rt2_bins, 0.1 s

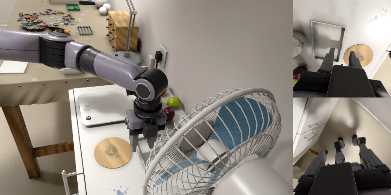R 399 57 1015, 0 0 -100, 0 -100 0, 94. L 555 438 867, 0 0 -100, -71 -71 0, 41. Camera 696 58 1351, -29 74 -61, 89 44 11

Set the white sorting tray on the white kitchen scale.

0 128 128 128 128 128 128 0 128 128 124 128 128 128 173
